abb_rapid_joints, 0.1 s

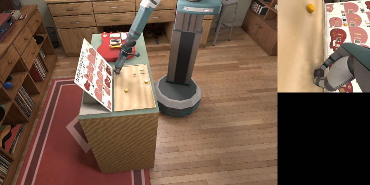R joints 38 80 64 -5 -30, 611 -441 882, -8 -32 -94, 97 -26 0, 9, tips 15 29 124, 15 62 125, 6 44 69. Torso joints 844. Base. Camera 1562 -25 1728, -67 -19 -72, -25 97 -2
MoveAbsJ [38.4,80.3,63.6,-4.9,-30.0], vmax, fine, tool0;
g_MoveTo 8.8;
Set_thumb [15.2,28.8,123.9];
Set_index [15.3,61.5,125.4];
Set_middle [6.3,43.6,69.5];
Set_torso [844.1];
Set_base [0.0,0.0,0.0];

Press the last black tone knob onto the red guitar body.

MoveAbsJ [38.5,79.2,64.8,-5.0,-30.1], vmax, fine, tool0;
g_MoveTo 0.0;
Set_thumb [16.2,42.0,120.2];
Set_index [16.8,48.3,121.3];
Set_middle [6.3,43.6,67.6];
